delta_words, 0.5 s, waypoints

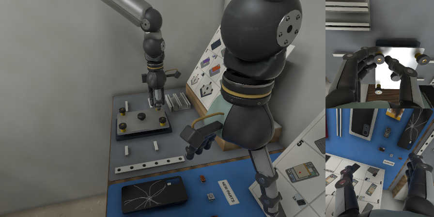R 100 271 224, 0 100 0, -57 0 82, 126, tips 0 -75 145, 23 74 147, 0 74 147, -23 74 147. L -39 398 683, 0 100 1, 13 1 -99, 23, tips 0 20 145, 23 -13 145, 0 -21 147, -23 -14 145. Base. Camera 464, -3 53 85, 100 5 0

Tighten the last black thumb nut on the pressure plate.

R away 1 tipaway 0t500500500i500500500m500500500r500500500 L left 2 down 1 away 1 ccw 58 open 9t500506499i500494500m500496500r500494500 B500500500
